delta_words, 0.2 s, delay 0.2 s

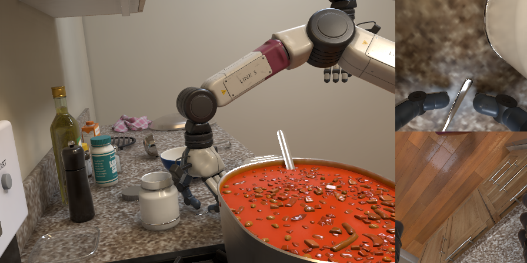R 411 100 1066, 0 100 0, -57 0 -82, 126, tips 0 -75 145, 23 74 147, 0 74 147, -23 74 147. L -12 342 746, 0 100 -1, -77 0 63, 23, tips 0 21 129, 23 -103 129, 0 -19 130, -23 -103 129. Camera 351, -2 22 98, 100 8 0

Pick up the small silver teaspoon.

R right 0 L down 12 open 1t500500500i500500500m500500500r500500500
